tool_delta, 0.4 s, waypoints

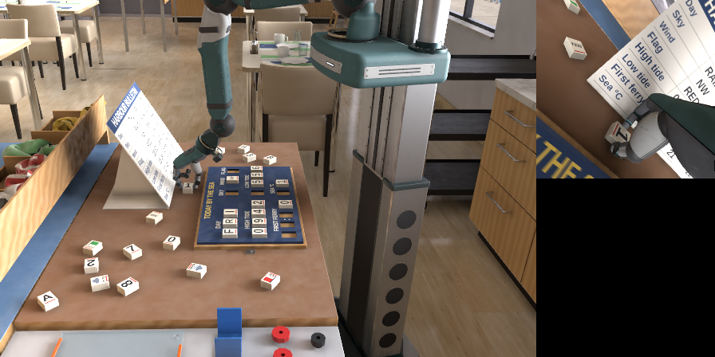R -239 720 1423, 0 99 14, -100 0 0, 15, tips 15 26 124, 15 67 125, 7 44 71. Base. Camera 1540, 1 44 90, 100 -2 0

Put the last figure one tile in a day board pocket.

R502499501483456451486t500506499i500495499m500500497 B500500500
